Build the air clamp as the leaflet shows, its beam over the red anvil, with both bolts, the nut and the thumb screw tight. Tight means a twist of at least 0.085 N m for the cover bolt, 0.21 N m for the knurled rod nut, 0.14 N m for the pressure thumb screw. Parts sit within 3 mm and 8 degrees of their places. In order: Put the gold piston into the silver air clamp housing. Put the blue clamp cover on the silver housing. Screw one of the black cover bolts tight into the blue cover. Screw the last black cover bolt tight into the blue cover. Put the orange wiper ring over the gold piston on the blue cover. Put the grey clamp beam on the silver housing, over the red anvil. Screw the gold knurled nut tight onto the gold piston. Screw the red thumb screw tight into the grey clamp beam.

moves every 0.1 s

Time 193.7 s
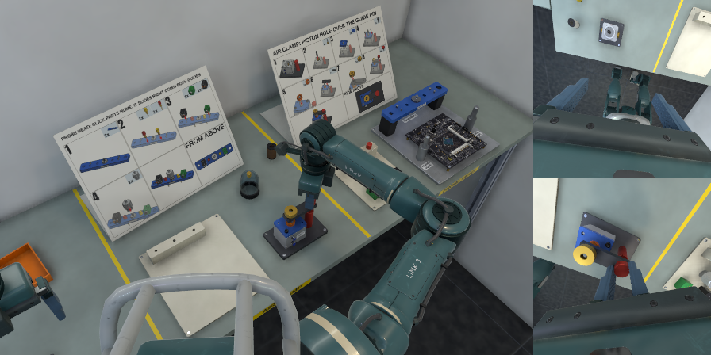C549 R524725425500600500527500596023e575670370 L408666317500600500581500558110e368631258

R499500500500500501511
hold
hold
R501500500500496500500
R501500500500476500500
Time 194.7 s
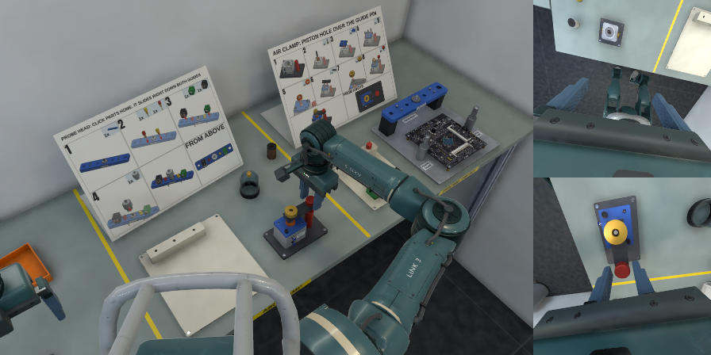C549 R524725425500600500427500569034e575669370 L408666317500600500581500558110e367631257

R500500500501445500500
R500500500500444500500
R500500500500444500500
R500500500500444500500
R500500500500444500500e501497500
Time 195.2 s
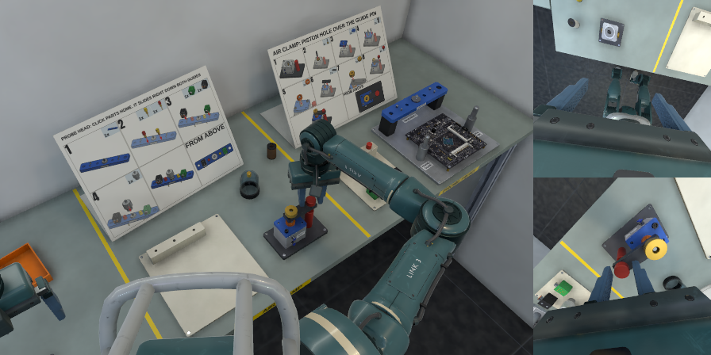C549 R524725425500600500405500470034e575670370 L408666317500600500581500558110e367631257

R500500500500444500500
R500500500501445500500
R501500500500444500500
R501500500500444500500
R500500500500444500500
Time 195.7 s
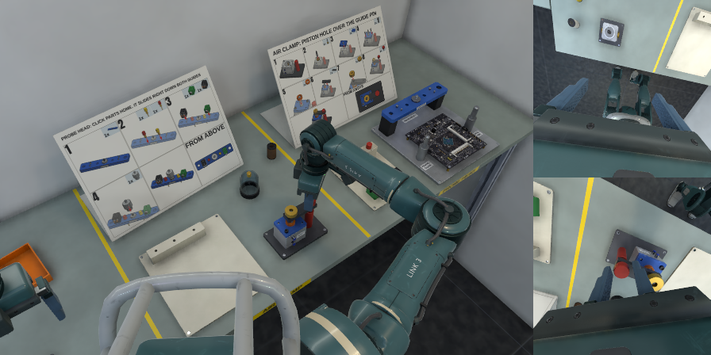C549 R524725425500600500479500402034e575669369 L408666317500600500581500558110e367631257

R499500500500444500500
R499500500500444500500
R500500500500445500500
R501500500500445500500e500497500 Le501500500
R500500500500444500500
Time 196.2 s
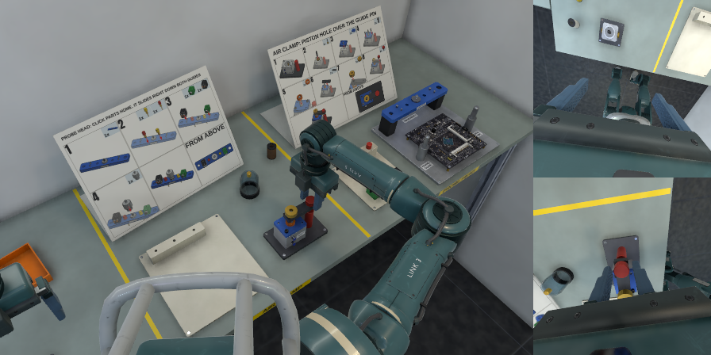C549 R524725425500600500575500433034e575669369 L408666317500600500581500558110e367631257

R500499500500444500500
R500500500500444500500
R500500500500444500500
R500500500500445500500
R500500500500448500500
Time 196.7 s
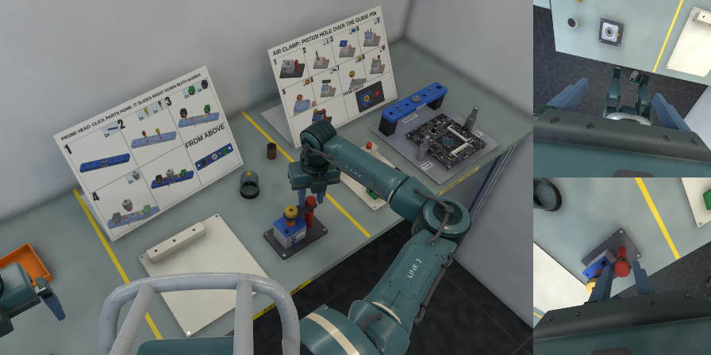C549 R524725425500600500595500532034e575670369 L408666317500600500581500558110e368631257

R500500500500467500500
hold
R500500500
hold
R500500500500500500465
hold
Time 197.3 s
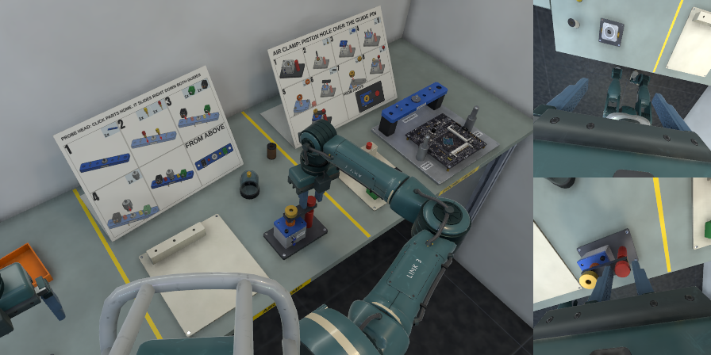C549 R524725425500600500587500549029e575670369 L408666317500600500581500558110e368631257

hold
hold
R500500500500504500500
R500500500500524500500
R500500500500545500500e500497500 Le501500500
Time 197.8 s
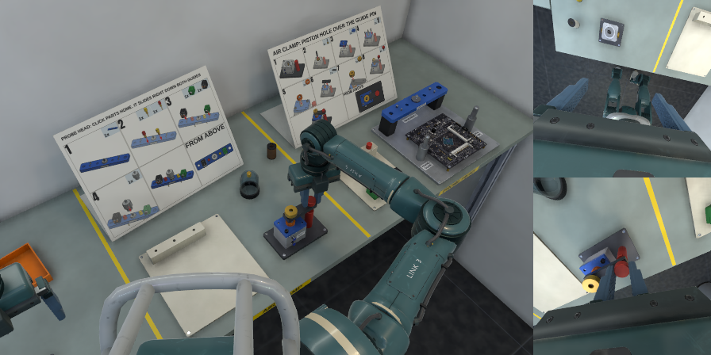C549 R524725425500600500596500527023e575670369 L408666317500600500581500558110e368631257

R500500500500554500500
R500500500500555500500
R500500500500555500500
R500500500500556500500
R500500500499556500500
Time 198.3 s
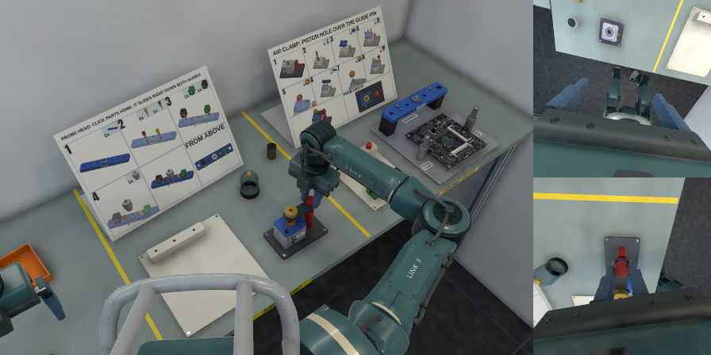C549 R524725425500600500571500430023e575669369 L408666317500600500581500558110e368631257

R500500500499556500500
R500500500500556500500
R500500500500556500500e501497500
R500500500500556500500 Le499503502
R500500500500556500500
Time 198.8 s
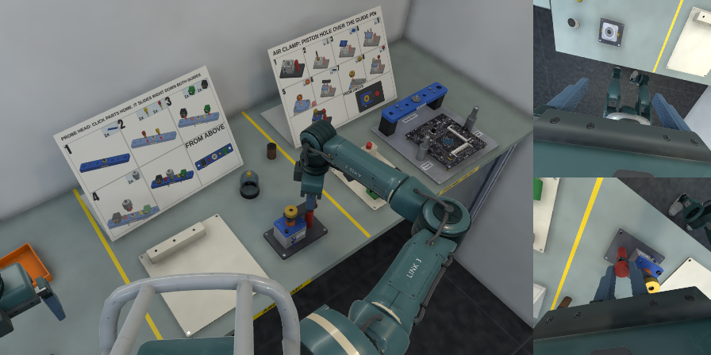C549 R524725425500600500473500404023e575669369 L408666317500600500581500558110e367631258

R500500500500556500500
R500500500500555500500
R500500500500556500500e500497501
R500500500500556500500
R499500500500556500500
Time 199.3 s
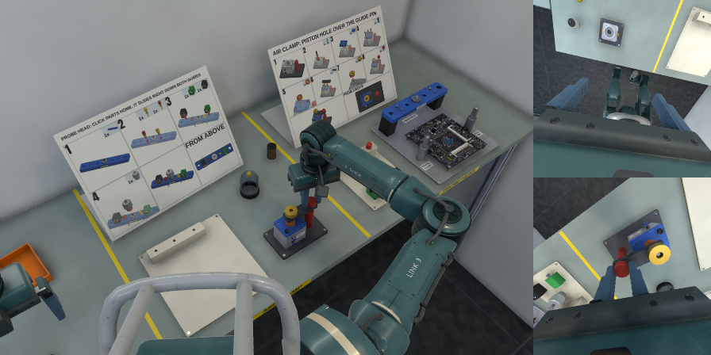C549 R524725425500600500403500476023e575669369 L408666317500600500581500558110e367631258

R499500500500556500500
R499500500500555501500
R499500500500555501500
R499500500500556500500
R499500500500556500500
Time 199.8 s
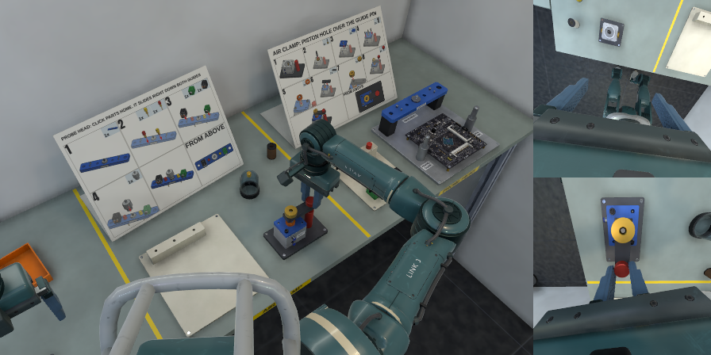C549 R524725425501600500432501573023e575670370 L408666317500600500581500558110e367632258

R499500500500556501500e501497499 Le501500500
R499500500500556501500
R499500500500555500500
R499500500500552500500
R499500500500533500500
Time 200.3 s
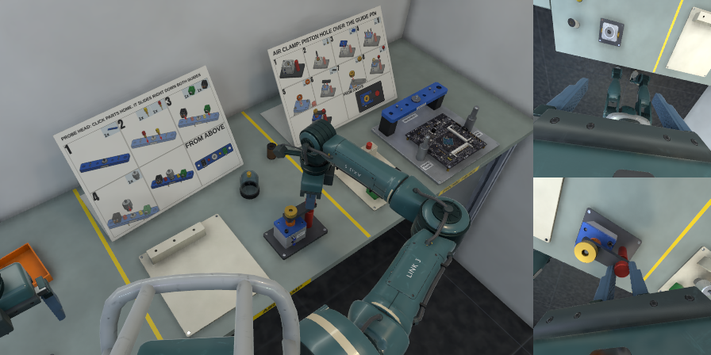C549 R524725425500600500523500597023e575669370 L408666317500600500581500558110e368632258

hold
hold
hold
R500501500500500501514
R500501500500500501511
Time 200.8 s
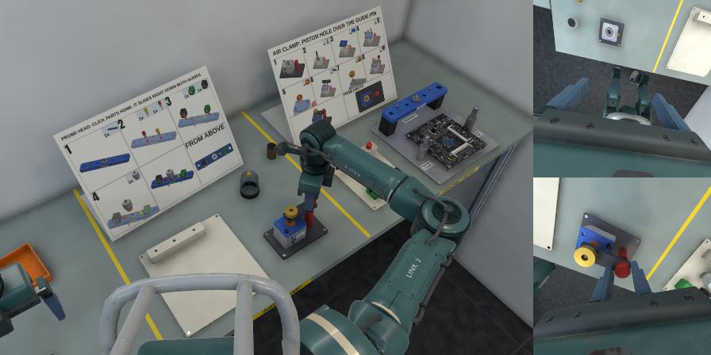C549 R524725425500600500527500596034e575669370 L408666317500600500581500558110e368632258

hold
hold
R500500500500488500500
R500500500500465500500
R500500500501449500500
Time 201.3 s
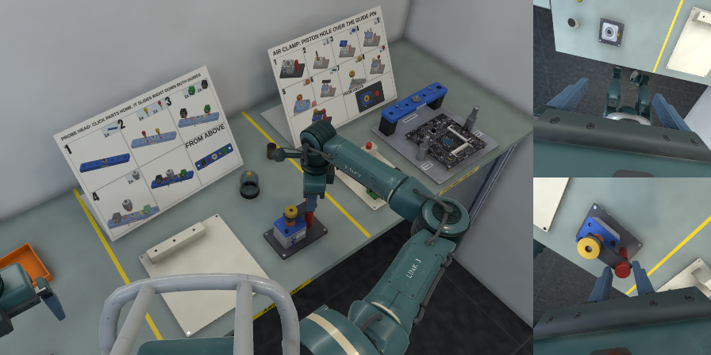C549 R524726425500600500493500600034e575670370 L408666317500600500581500558110e368632258

R500499500501445500500
R500499500500444500500
R500500500500444500500e500497501
R500501500500445500500
R500500500501444500500
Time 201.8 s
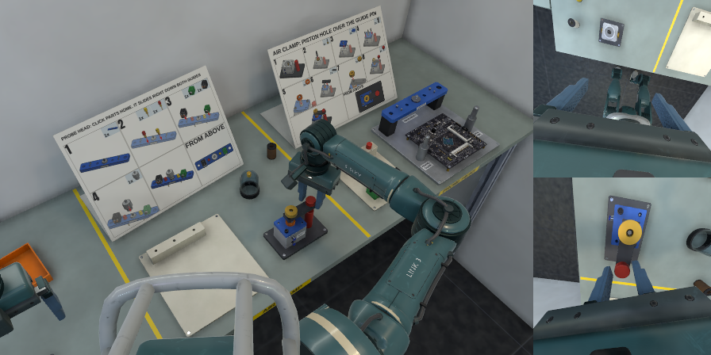C549 R524725425500600500410500543034e575669370 L408666317500600500581500558110e367631258

R500500500501444500500
R500500500500444500500
R500500500500444500500
R500500500500445500500
R501500500500445500500
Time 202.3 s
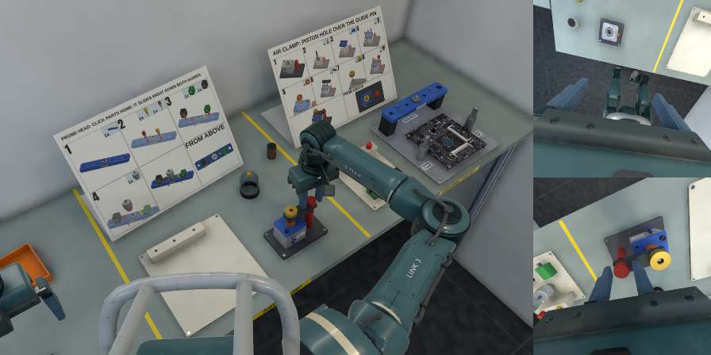C549 R524725425500600500418500442034e575670370 L408666317500600500581500558110e367631258

R500500500500444500500
R500500500500444500500e501497500
R500500500500444500500
R500499500500444500500
R500500500500444500500
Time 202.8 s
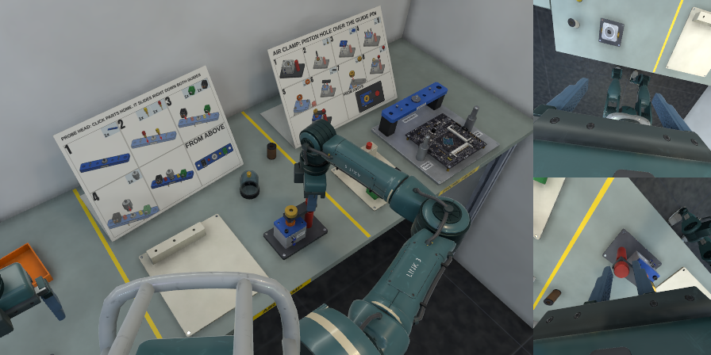C549 R524725425500600500511500401034e575669370 L408666317500600500581500558110e367631258

R500500500500445501500
R500500500500445501500
R500500500500444500500
R500500500500444500500
R500500500500444500500
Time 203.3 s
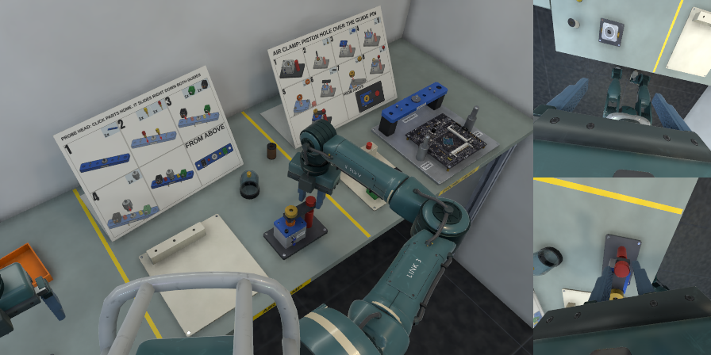C549 R524725425500600500592500461034e575670370 L408666317500600500581500558110e367631258

R500500500501445500500e500497500 Le501500500
R500500500501445500500
R500500500500444500500
R500501500500456500500
R500500500500479500500
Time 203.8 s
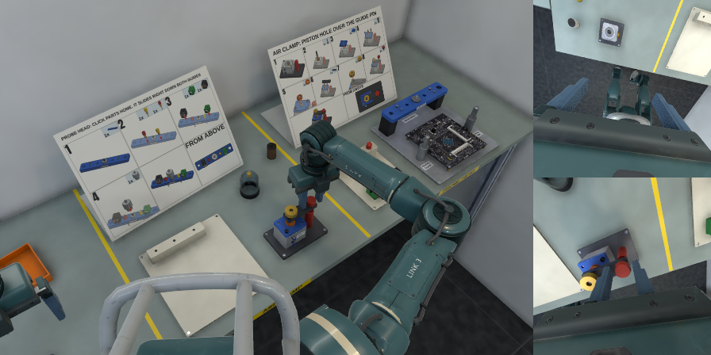C549 R524726425499600500587500549034e575669369 L408666317500600500581500558110e368631257

hold
hold
hold
R500500500500500500465
hold
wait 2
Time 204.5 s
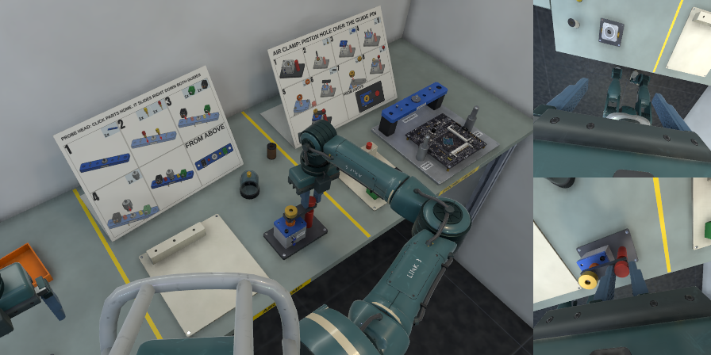C549 R524725425500600500587500550024e575669369 L408666317500600500581500558110e368631257

hold
hold
R500500500500513500500
R500500500500536500500
R500500500500552500500
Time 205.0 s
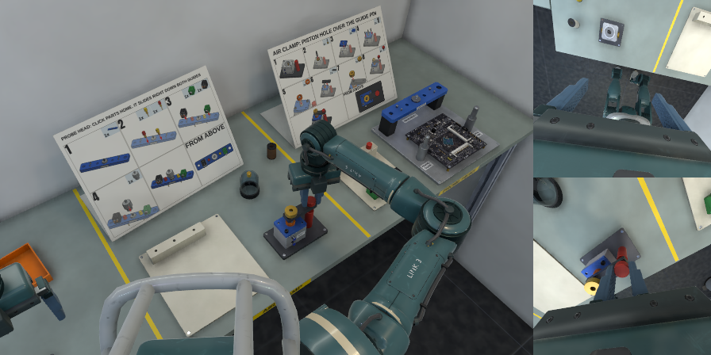C549 R524725425500600500599500516023e575670369 L408666317500600500581500558110e368631257

R500500500500557500500
R500500500500557500500e500498501
R500500500500557500500
R500500500500558500500
R500500500500557500500
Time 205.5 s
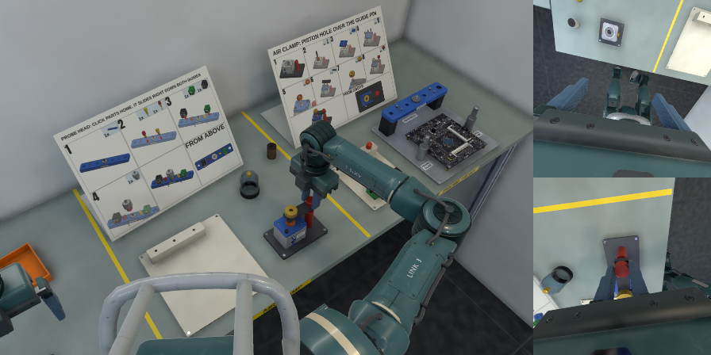C549 R524725425500600500560500420023e575669369 L408666317500600500581500558110e367631257

R500500500500557500500
R500500500500557500500
R500500500500557500500
R500500500500558500500e500497500 Le501500500
R500500500500558501500
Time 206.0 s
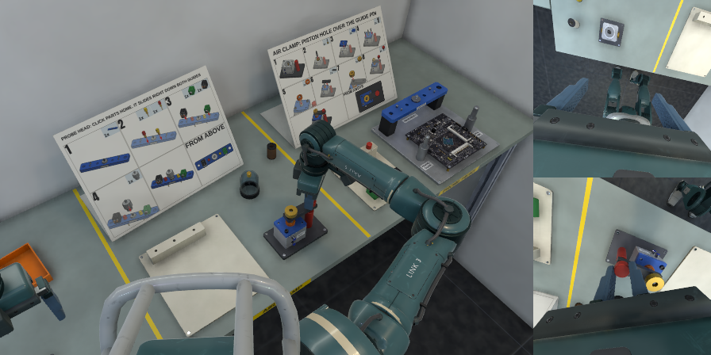C549 R524725425500600500457500410023e575669370 L408666317500600500581500558110e368631257

R500500500500557501500
R500500500500557500500
R499500500500557500500
R499500501500558500500
R499500501500558501500
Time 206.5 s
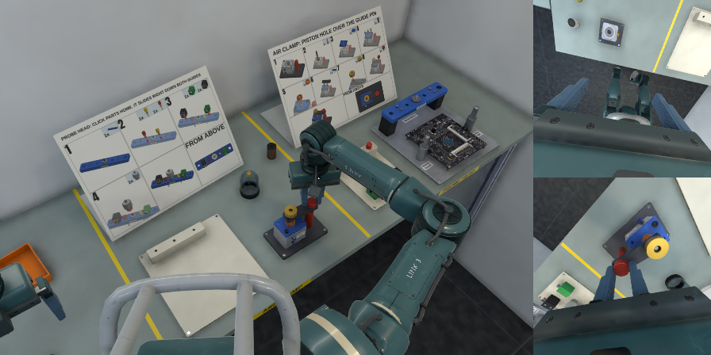C549 R525725426500600500400500494024e575670370 L408666317500600500581500558110e368631257

R499500500500558501500
R498500499500558500500e500497501
R497500499500559500500 Le499503501
R497500500500558501500
R497500501500545501500
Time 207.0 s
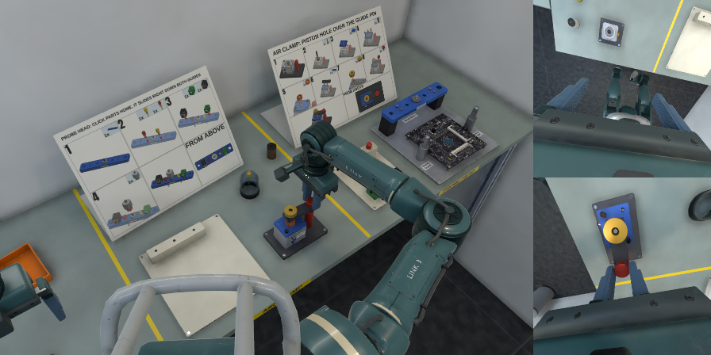C549 R525726425501600500446501584024e575670369 L408666317500600500581500558110e367632258

R498500502500522501500
R498500502501507501500
hold
hold
R497500503501498501500
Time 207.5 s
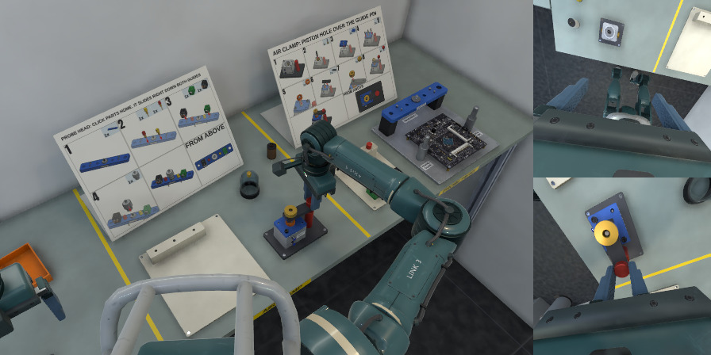C549 R525726425500600499456501590023e575670369 L408666317500600500581500558110e367632258

R496500504501495501500
hold
hold
hold
R497500502501500501532
hold
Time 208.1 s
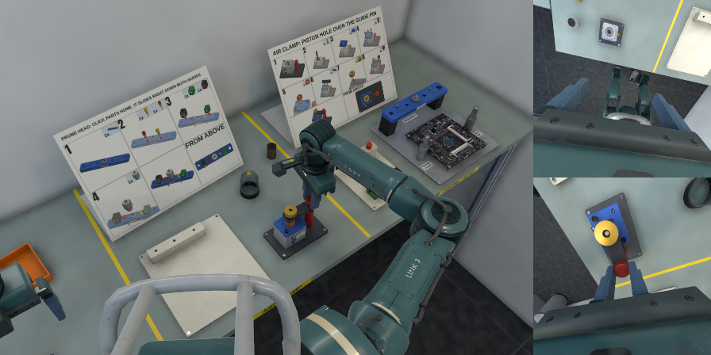C549 R524726426500600500452501588026e574670370 L408666317500600500581500558110e368632258

R498499501
hold
hold
hold
hold
R501499500
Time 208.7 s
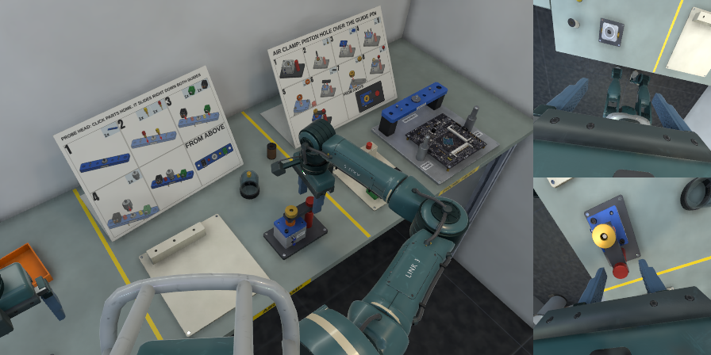C549 R524725426500600500452500588055e574670370 L408666317500600500581500558110e367632258

R501494500
R500486499
R502474496
R506462491
R512456484
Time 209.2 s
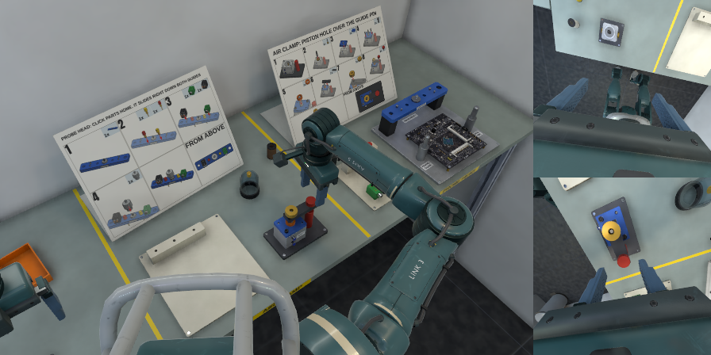C549 R525714424500600500452499588055e576668369 L408666317500600500581500558110e367632258

R517458476
R521466471
R521475470
R517484475
R512491483
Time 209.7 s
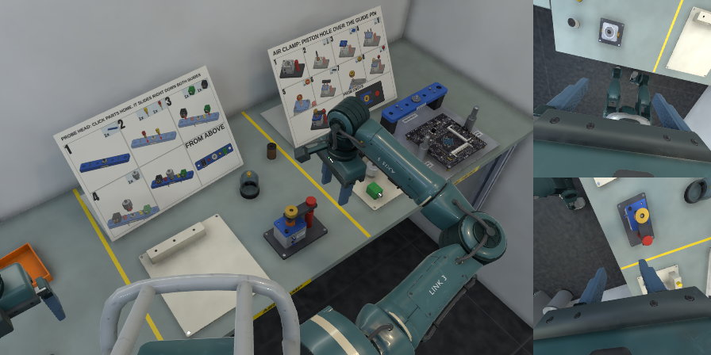C549 R535697410500600501452499588055e586666359 L408666317500600500581500558110e368632258

R507496490
R503499496
hold
hold
hold
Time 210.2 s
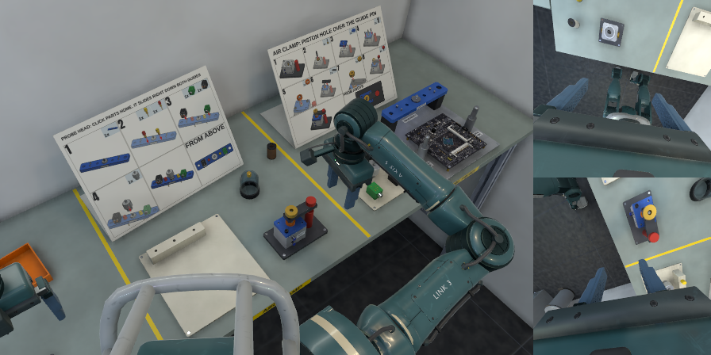C549 R537696408500600500452500588055e588667357 L408666317500600500581500558110e367632258

hold
hold
hold
hold
hold
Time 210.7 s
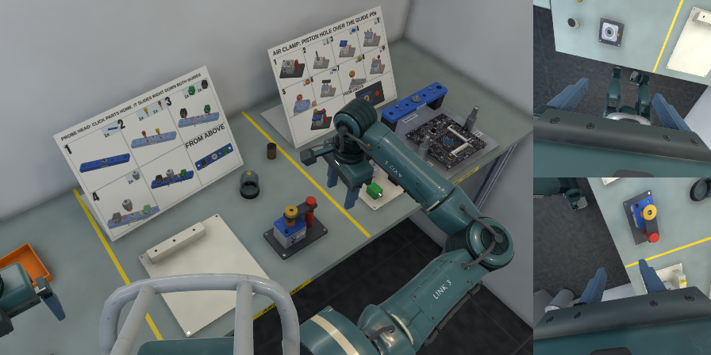C549 R537696408500600500452500588055e587667357 L408666317500600500581500558110e367632258

done
